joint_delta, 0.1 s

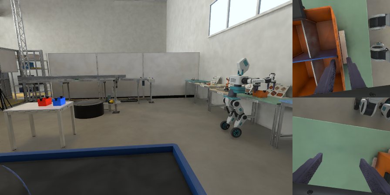R joints 98 62 -80 102 -82 106 -141, 440 -328 202, 0 1 -100, -4 100 1, 100. L joints 93 12 -92 92 -87 88 -9, 431 -5 97, 0 0 -100, -100 -3 0, 29. Torso joints 305. Base. Camera -1951 -2941 596, 5 98 -19, 100 -5 -1

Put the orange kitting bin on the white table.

R500499499499499501502500 L500502500501500500495471 B500500500
